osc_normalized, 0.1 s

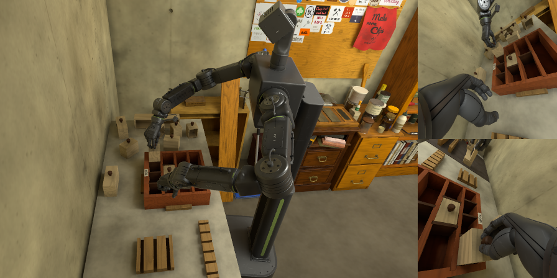R 553 -9 160, 0 -1 -100, 38 92 -1, 7, tips 12 30 104, 20 49 104, 5 50 105, -9 36 47, -18 35 43. L 430 341 229, 0 0 -100, -68 73 0, 30, tips 12 -18 104, 20 -60 105, 5 -61 105, -9 -34 56, -18 -33 50. Base. Camera 338 1079 1068, -3 -79 -61, -100 -2 9

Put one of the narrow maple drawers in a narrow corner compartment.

[0.001, 0.001, -0.060, 0.000, 0.000, 0.000, 1.00, 0.000, 0.000, 0.000, 0.000, 0.000, 0.000, 0.000, 0.000, 0.000, 0.000, 0.000, 0.000, 0.000, 0.000, 0.000, 0.000, 0.000, 0.000, 0.000, 0.000, 0.000, 0.25, 0.000, 0.000, 0.000, 0.000, 0.000, 0.000, 0.000, 0.000, 0.000, 0.000, 0.000, 0.000, 0.000, 0.000, 0.000, 0.000, 0.000, 0.000]
